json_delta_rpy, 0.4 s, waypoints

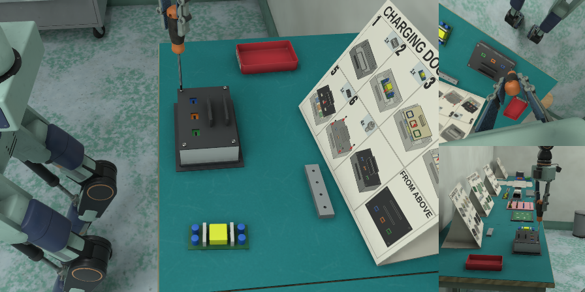R 411 47 238, 0 0 -100, -74 67 -1, 31. Base. Camera 435 -707 687, 6 67 -74, 100 -8 0

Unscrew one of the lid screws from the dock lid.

{"arm": {"position": {"x": 0.0, "y": 0.0, "z": -6.0}, "rotation": {"roll": 0.0, "pitch": 0.0, "yaw": -1.0}, "grip": 0.00}, "base": {"forward": 0.2, "left": 0.0, "turn_left": 0.0}}
